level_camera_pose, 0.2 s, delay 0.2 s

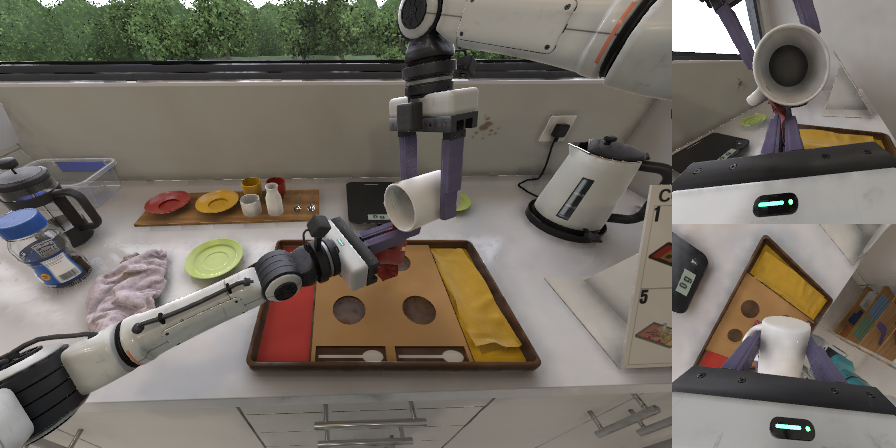R 153 250 363, 14 96 -25, 42 -28 -86, 76. L 142 316 382, 89 1 46, 46 0 -89, 4. Base. Head -3 39. Camera 465, 0 63 78, 100 0 0
R538562341514596475542472414076 L535579345589501546546500411004 B500500500 E500500

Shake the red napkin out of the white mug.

R538562341513596475542472414037 L537580345589501546546500411002
